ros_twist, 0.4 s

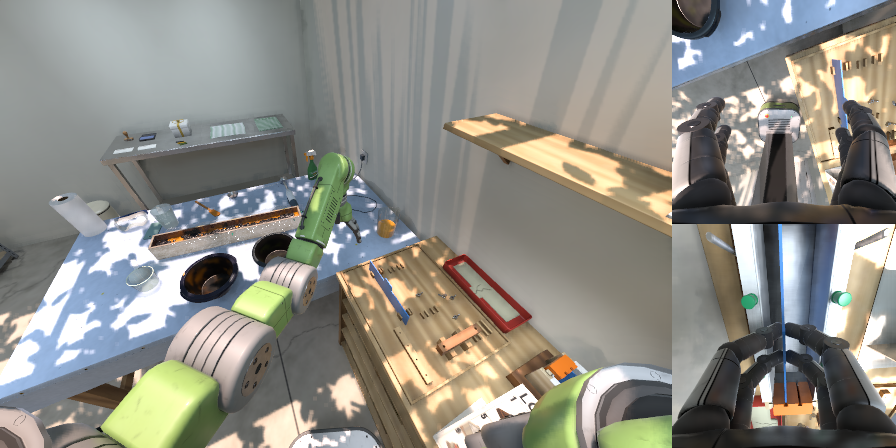R 132 -710 142, -2 3 -100, -35 94 3, 0, tips 19 -6 146, 18 7 146, -18 7 146, -18 -6 146. L 635 -38 293, 0 0 -100, 0 -100 0, 126, tips 18 74 147, 18 -74 147, -18 -74 147, -18 74 147. Base. Camera 116 -9 841, 73 -4 -68, -6 -100 0

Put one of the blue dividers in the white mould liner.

right_twist: {linear: {x: 0.001, y: -0.002, z: -0.014}, angular: {x: 0.00, y: 0.00, z: 0.00}}
right_gripper: {position: 0.000}
right_thumb: {thumb_x: 0.000, thumb_y: 0.000, thumb_z: 0.000}
right_index: {index_x: 0.000, index_y: 0.000, index_z: 0.000}
right_middle: {middle_x: 0.000, middle_y: 0.000, middle_z: 0.000}
right_ring: {ring_x: 0.000, ring_y: 0.000, ring_z: 0.000}
left_twist: {linear: {x: 0.000, y: 0.000, z: 0.000}, angular: {x: 0.00, y: 0.00, z: 0.00}}
left_gripper: {position: 0.126}
left_thumb: {thumb_x: 0.000, thumb_y: 0.000, thumb_z: 0.000}
left_index: {index_x: 0.000, index_y: 0.000, index_z: 0.000}
left_middle: {middle_x: 0.000, middle_y: 0.000, middle_z: 0.000}
left_ring: {ring_x: 0.000, ring_y: 0.000, ring_z: 0.000}
cmd_vel: {linear: {x: 0.000, y: 0.000}, angular: {z: 0.000}}
